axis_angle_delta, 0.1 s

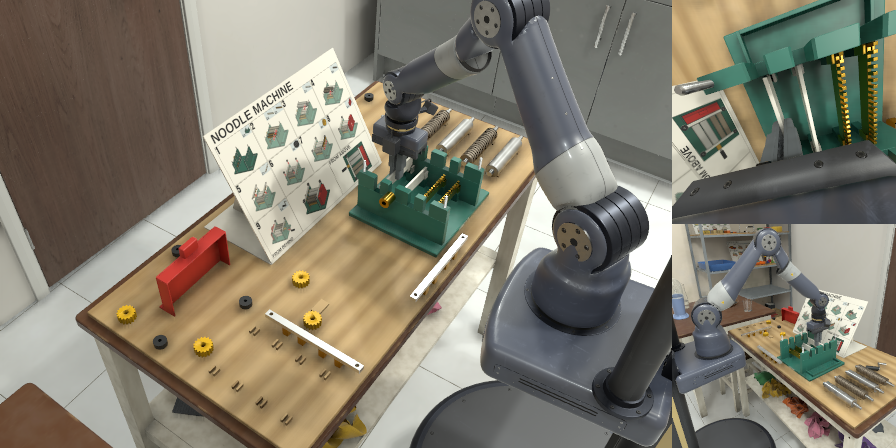R 502 -211 841, 0 0 -100, -100 10 0, 4. Base. Camera 46 876 1791, 35 -63 -69, -87 -50 1

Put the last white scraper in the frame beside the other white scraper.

position: -0.1 0.0 -0.2; rotation: -0.97 -0.06 0.24 0.3; gripper: 0.0
base: 0.0 0.0 0.0
